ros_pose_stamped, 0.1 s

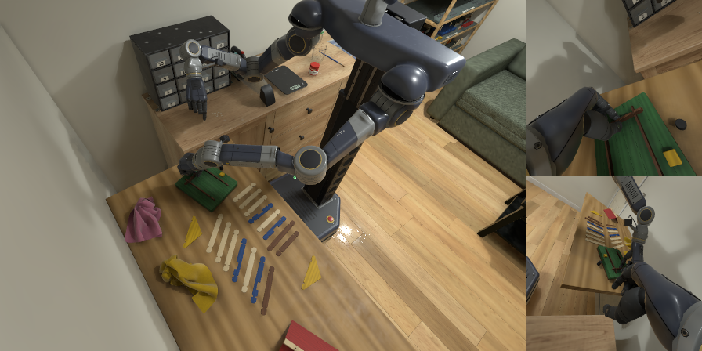R 465 -300 132, 5 15 -99, 34 93 16, 21, tips 15 22 124, 15 72 126, 6 43 74, -10 40 66, -21 39 60. L 603 -113 41, 0 0 -100, -43 90 0, 0, tips 15 -37 125, 16 -53 126, 6 -44 72, -10 -40 64, -21 -39 58. Base. Camera 777 496 904, -37 -44 -82, -83 55 8
right_pose: {position: {x: 0.4653, y: -0.3002, z: 0.1322}, orientation: {x: 0.174, y: 0.981, z: 0.079, w: 0.012}}
right_gripper: {position: 0.0210}
right_thumb: {thumb_x: 0.0153, thumb_y: 0.0217, thumb_z: 0.1244}
right_index: {index_x: 0.0152, index_y: 0.0720, index_z: 0.1259}
right_middle: {middle_x: 0.0064, middle_y: 0.0435, middle_z: 0.0741}
right_ring: {ring_x: -0.0101, ring_y: 0.0402, ring_z: 0.0662}
right_little: {little_x: -0.0212, little_y: 0.0387, little_z: 0.0596}
left_pose: {position: {x: 0.6034, y: -0.1130, z: 0.0409}, orientation: {x: -0.222, y: 0.975, z: 0.002, w: 0.000}}
left_gripper: {position: 0.0000}
left_thumb: {thumb_x: 0.0149, thumb_y: -0.0372, thumb_z: 0.1247}
left_index: {index_x: 0.0163, index_y: -0.0528, index_z: 0.1260}
left_middle: {middle_x: 0.0064, middle_y: -0.0436, middle_z: 0.0723}
left_ring: {ring_x: -0.0100, ring_y: -0.0405, ring_z: 0.0640}
left_little: {little_x: -0.0214, little_y: -0.0391, little_z: 0.0579}
base: {forward: 0.0000, left: 0.0000, turn_left: 0.000}

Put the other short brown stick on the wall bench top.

right_pose: {position: {x: 0.4651, y: -0.3000, z: 0.1324}, orientation: {x: 0.174, y: 0.981, z: 0.079, w: 0.013}}
right_gripper: {position: 0.0208}
right_thumb: {thumb_x: 0.0154, thumb_y: 0.0218, thumb_z: 0.1244}
right_index: {index_x: 0.0151, index_y: 0.0721, index_z: 0.1259}
right_middle: {middle_x: 0.0063, middle_y: 0.0434, middle_z: 0.0741}
right_ring: {ring_x: -0.0102, ring_y: 0.0397, ring_z: 0.0662}
right_little: {little_x: -0.0209, little_y: 0.0387, little_z: 0.0597}
left_pose: {position: {x: 0.6029, y: -0.1128, z: 0.0444}, orientation: {x: -0.222, y: 0.975, z: 0.002, w: 0.000}}
left_thumb: {thumb_x: 0.0149, thumb_y: -0.0410, thumb_z: 0.1238}
left_index: {index_x: 0.0166, index_y: -0.0486, index_z: 0.1252}
left_middle: {middle_x: 0.0064, middle_y: -0.0436, middle_z: 0.0707}
left_ring: {ring_x: -0.0100, ring_y: -0.0405, ring_z: 0.0635}
left_little: {little_x: -0.0211, little_y: -0.0391, little_z: 0.0578}
